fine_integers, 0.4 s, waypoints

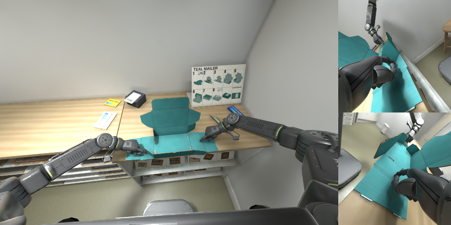R 466 -269 867, 0 3 -100, 4 100 3, 0, tips 28 65 79, 24 92 102, 4 33 54, -9 32 49, -18 31 46. L 401 166 870, 2 -17 -98, -10 98 -18, 0, tips 27 -66 80, 25 -91 102, 5 -34 54, -8 -31 49, -18 -32 45. Base. Head -3 48. Camera 129 -3 1511, 67 -4 -74, -5 -100 0
46630,-26898,86736,-557,-31387,-453,0,2752,6536,7942,2409,9237,10182,439,3344,5423,-862,3163,4922,-1804,3149,4583,40074,16644,86972,-1563,31179,-2753,0,2726,-6550,7954,2487,-9113,10196,483,-3395,5365,-841,-3138,4946,-1814,-3196,4536,0,0,0,-519,8373

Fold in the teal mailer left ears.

46511,-27164,85997,-550,-31416,30,0,2762,6570,7943,2258,8054,10521,436,3345,5414,-861,3248,4912,-1784,3132,4642,42107,14362,87129,-1700,31184,-2733,0,2724,-6516,7951,2274,-9310,10216,480,-3397,5356,-853,-3141,4958,-1795,-3196,4522,13,-17,2,-547,8372
